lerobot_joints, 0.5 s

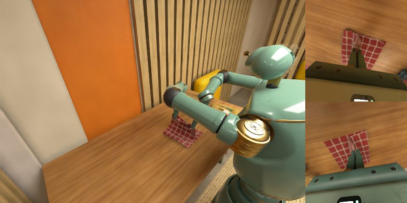R joints 103 8 -96 112 -130 89 -103, 406 69 881, 15 21 -97, -6 98 20, 2. L joints 115 9 -113 78 -109 100 36, 554 69 882, 0 21 -98, 3 -98 -21, 3. Torso joints 230. Base. Camera 32 697 1477, 67 -55 -50, -66 -74 -6
{"right_j1.pos": 103.4, "right_j2.pos": 8.4, "right_j3.pos": -96.2, "right_j4.pos": 112.1, "right_j5.pos": -130.0, "right_j6.pos": 89.1, "right_j7.pos": -102.9, "right_grip.pos": 2, "left_j1.pos": 114.7, "left_j2.pos": 8.7, "left_j3.pos": -113.2, "left_j4.pos": 77.7, "left_j5.pos": -109.3, "left_j6.pos": 100.2, "left_j7.pos": 36.0, "left_grip.pos": 3, "t1.pos": 230.0, "forward.pos": 0.0, "left.pos": 0.0, "turn_left.pos": 0.0}

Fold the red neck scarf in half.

{"right_j1.pos": 103.8, "right_j2.pos": 8.5, "right_j3.pos": -95.9, "right_j4.pos": 112.3, "right_j5.pos": -129.6, "right_j6.pos": 89.3, "right_j7.pos": -103.0, "right_grip.pos": 0, "left_j1.pos": 115.1, "left_j2.pos": 8.7, "left_j3.pos": -113.1, "left_j4.pos": 77.9, "left_j5.pos": -109.2, "left_j6.pos": 100.5, "left_j7.pos": 35.9, "left_grip.pos": 5, "t1.pos": 230.0, "forward.pos": 0.0, "left.pos": 0.4, "turn_left.pos": 0.0}
